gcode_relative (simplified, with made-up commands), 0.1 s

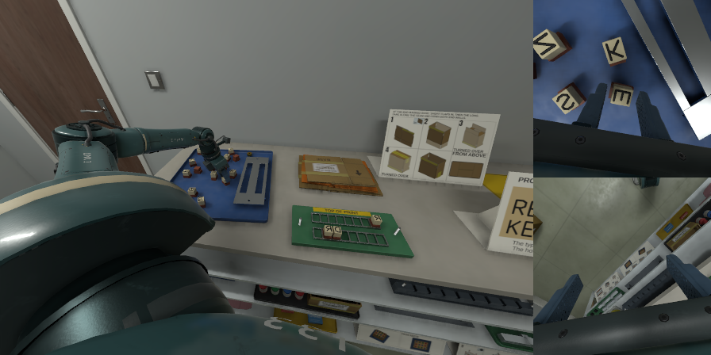R 306 -329 1148, 0 0 -100, 0 100 0, 110. L 402 610 904, 26 -3 -97, -9 -100 0, 40. Base. Head 44 38. Camera 91 60 1371, 57 55 -61, 70 -72 0

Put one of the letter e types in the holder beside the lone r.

T2 G91 G1 X0.1 Y0.1 Z-1.9
